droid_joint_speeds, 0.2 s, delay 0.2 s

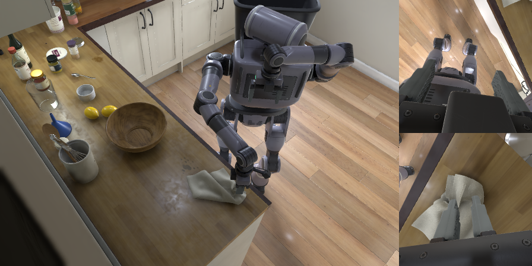R joints 98 10 -104 50 -78 83 -53, 596 -124 72, 6 0 -100, 100 2 6, 22. L joints 141 -5 -99 68 -38 98 -108, 337 -58 332, 0 0 -100, 0 -100 0, 94. Torso joints 387. Camera 1218 -273 1193, -62 -2 -78, -7 100 2

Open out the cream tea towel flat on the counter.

[-0.17, -0.23, -0.04, -0.25, -0.04, -0.08, 0.07, 0.79, 0.00, 0.00, 0.00, 0.01, 0.00, 0.00, 0.00, 0.00, 0.000]
